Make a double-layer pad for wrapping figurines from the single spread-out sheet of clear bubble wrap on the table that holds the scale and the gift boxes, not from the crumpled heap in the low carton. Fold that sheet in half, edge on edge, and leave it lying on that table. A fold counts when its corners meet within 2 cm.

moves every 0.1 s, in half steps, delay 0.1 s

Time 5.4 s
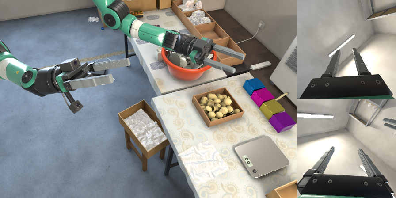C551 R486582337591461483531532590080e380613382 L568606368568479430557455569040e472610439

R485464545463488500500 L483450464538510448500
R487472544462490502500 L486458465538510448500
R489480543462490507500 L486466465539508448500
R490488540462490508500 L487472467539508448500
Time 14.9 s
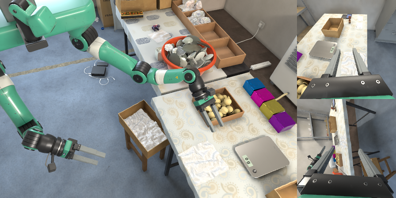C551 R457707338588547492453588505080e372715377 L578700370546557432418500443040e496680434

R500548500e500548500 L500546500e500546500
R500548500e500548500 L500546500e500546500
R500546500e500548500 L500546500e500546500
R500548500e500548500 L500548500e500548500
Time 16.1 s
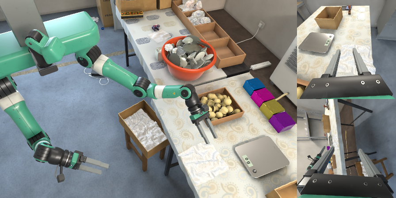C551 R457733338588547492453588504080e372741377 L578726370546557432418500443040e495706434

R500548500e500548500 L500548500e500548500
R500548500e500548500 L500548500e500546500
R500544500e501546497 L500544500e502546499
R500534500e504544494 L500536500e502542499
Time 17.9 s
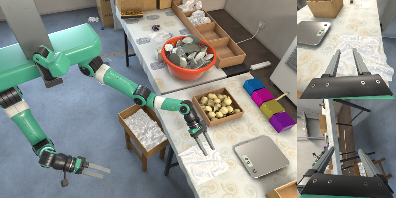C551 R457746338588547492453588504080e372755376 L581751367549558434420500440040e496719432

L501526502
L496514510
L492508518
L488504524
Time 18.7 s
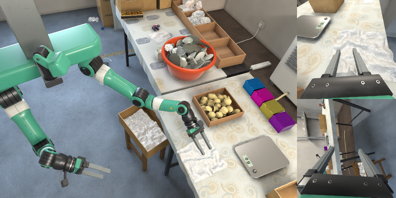C551 R458746338588547492453588504080e372755376 L579756373549557434420500440040e493727436

L450502597500506500500
L448502596501508502500
L445504595501508502500
L440504593501508502500
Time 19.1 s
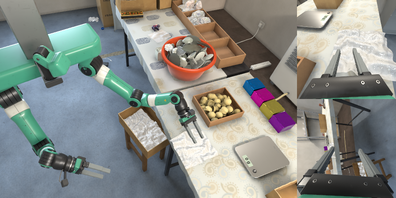C551 R457746338588547492453588505080e372755376 L571756389547557433418500442040e486741446

L432506589500508500500
L425504582501508502500
L419504571501506502500
L411504557501506502500
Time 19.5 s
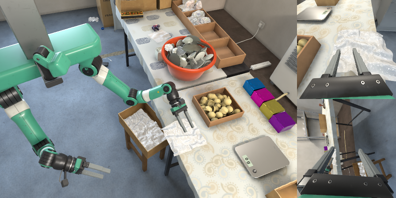C551 R458746338588547492453588505080e372755376 L559756405545557431416500446040e479749454

L409502541501506502500
L422502520
L445504503
L472504494
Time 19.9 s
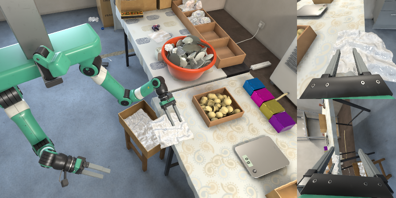C551 R457746338588547492453588505080e372755376 L544756413543557430415500448040e470756459

hold
hold
hold
hold
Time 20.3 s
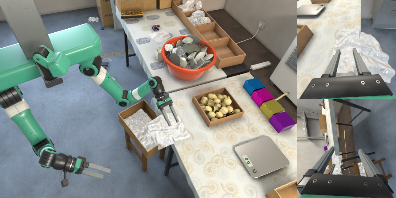C551 R458746338588547492453588505080e372755376 L541756412543557430415500448040e468758459

L497504497 B500500501
L497504493501502502500 B500500502
L496504489 B500500504
L496504484501504502500 B500500506
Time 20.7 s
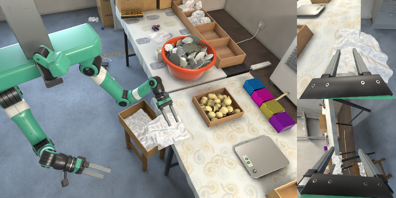C551 R458746338588547492453588504080e372755376 L541756412542557430414500448040e468758459

L494504481 B500500508
L493504477502506499500 B500500509
L494504474 B500500511
L493504471501506502500 B500500512
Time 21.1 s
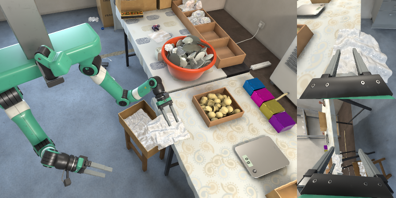C551 R460746340588547494453588503080e374755376 L541756413542557430414500448040e467757459

L493504466501506502500 B500500514
L492504462501508502500 B500500515
L492504458501508502500 B500500516
L491504456501508502500 B500500517
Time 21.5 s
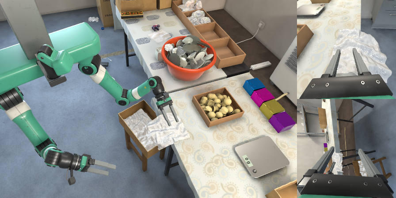C551 R464746343588547497453588501080e376755376 L541756413543557430415500448040e467757460

L490504454500510500500 B500500519
L491504450502510499500 B500500520
L490504448503510501500 B500500521
L489504444501510502500 B500500522
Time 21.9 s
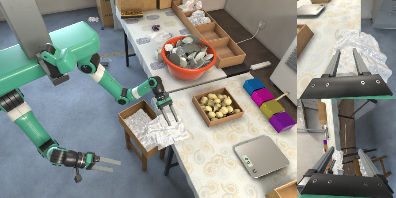C551 R469746347588547502453588499080e379755375 L541756413543557430414500448040e466756462

L488504442501510502500 B500500523
L488504442500512500500 B500500523
L489504440500512500500 B500500523
L488504438500512500500 B500500524
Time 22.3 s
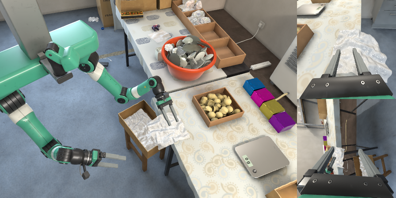C551 R474746353588547508453588496080e383755375 L541756413543557430415500448040e466755463

L488504438501512502500 B500500524
L488504438503512501500 B500500525
L487504436503512501500 B500500525
L487504436500512500500 B500500525
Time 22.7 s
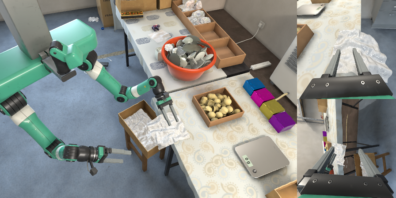C551 R480746360587547515454588492080e388755374 L541756413543557430415500448040e465754464

L487504436500512500500 B500500524
L488504438501512502500 B500500524
L488504438501512502500 B500500524
L488504438501512502500 B500500523
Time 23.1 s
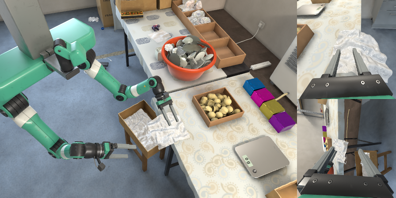C551 R485746367586547521454588489080e392755375 L541756413543557430415500448040e464752465

L487504441500512500500 B500500522
L488504442502510499500 B500500522
L489504444500510500500 B500500521
L489504446501510502500 B500500520
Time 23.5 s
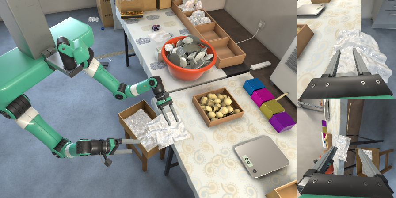C551 R490746374584547527455588486080e396755375 L541756413543557430415500448040e463751466

L490504448501510502500 B500500519
L489504451501510502500 B500500518
L490504454500510500500 B500500517
L492504458500508500500 B500500516
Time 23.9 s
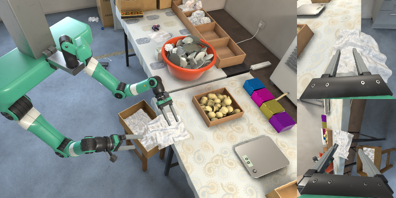C551 R493746380582547532456588483080e399755376 L541756413542558430415500448040e463749467

L492504462500508500500 B500500514
L492504464501506502500 B500500512
L494504468501506502500 B500500511
L493504473 B500500510
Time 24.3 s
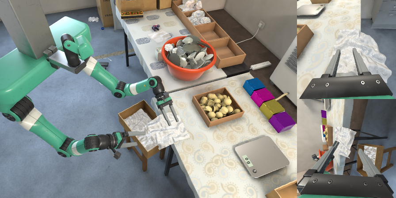C551 R495746384581547535457588481080e402755376 L541756413542557430414500448040e462748467

L495504476502504499500 B500500508
L494504481 B500500506
L496504484501504502500 B500500505
hold
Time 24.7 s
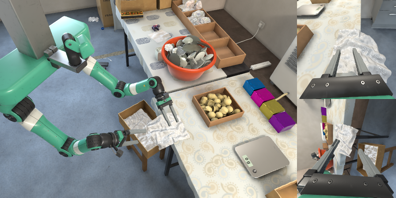C551 R496746387580547537457588480080e403755377 L540756413543557430414501448040e462747467

L498504494 B500500501
hold
hold
hold
R507520506506502487500 L497502499500496500500
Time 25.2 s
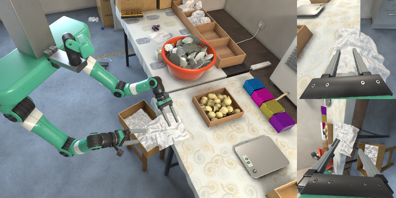C551 R497746387580547538457588480080e404755377 L540756412542557430414500449040e462747467

R513540512510506472500 L495502498500494500500
R516556517516508464500 L493502499500494500500
R518554519515510462500
R524548518516510459500
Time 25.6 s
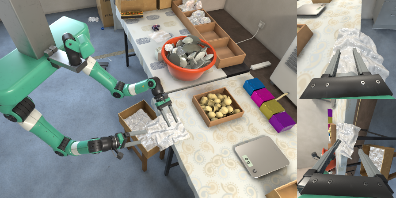C551 R499752390587532538471595487080e396760380 L540756412544557431416500446040e461748467

R529542519514510460500
R542542518513510467500 L500502500
R558540522510508477500
R583528529506506487500
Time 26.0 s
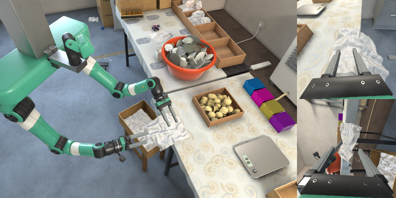C551 R505760393593508535493600497080e388764384 L540756412544557431416500446040e460748467

R596514535
R585498531
R563488524500500500500
R546484518
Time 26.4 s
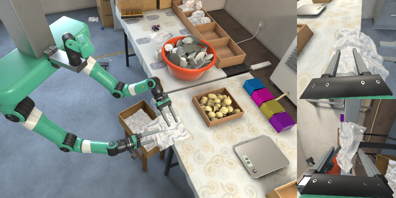C551 R520762399594503534497600499080e400759385 L540756412544557431416500446040e460748467

R540482514
R540482514
R537482513
R525488507
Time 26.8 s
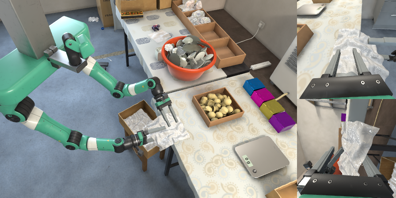C551 R528759402594503534497600499080e408754385 L540756412544557431416500446040e460748467

R512494504
hold
R500500500500500500460
R498500501500500500460
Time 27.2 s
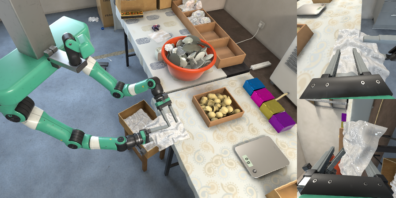C551 R530758403594504534497600499080e411751386 L540756412544557431416500446040e460748467

R498500501500500500460
R498500501500500500460
R500500500500500500460
R500500500500500500460
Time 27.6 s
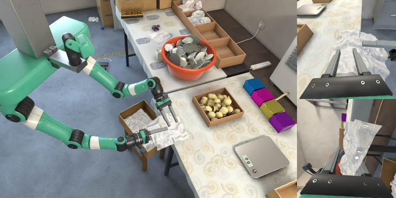C551 R530758403594503534497600499034e411752386 L540756412544557431416500446040e460748467

hold
hold
hold
hold
